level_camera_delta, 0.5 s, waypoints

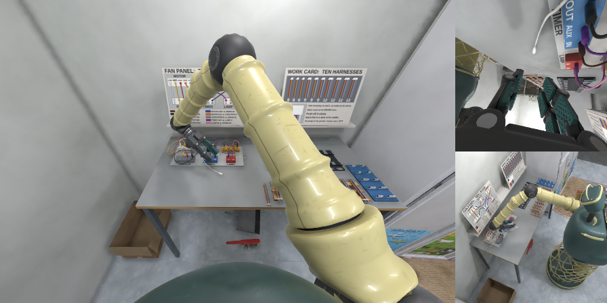R -82 517 590, 71 57 -41, 56 -11 82, 40. Base. Head -18 40. Camera 638, 0 64 77, 100 0 0

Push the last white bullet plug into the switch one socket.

R535549481476484484500 B500500500
